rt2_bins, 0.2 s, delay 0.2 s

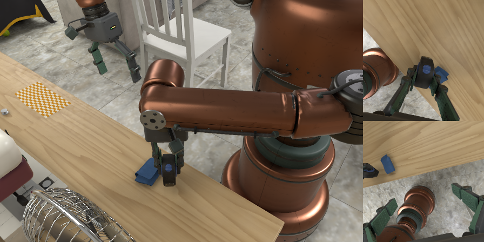R 501 -418 922, 0 24 -97, 0 -97 -24, 138. L 612 -148 828, 0 0 -100, 63 -78 0, 31. Camera 971 173 1466, -56 -43 -71, -61 80 -1

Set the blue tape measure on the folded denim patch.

0 128 128 128 128 128 128 0 129 118 127 127 129 103 255
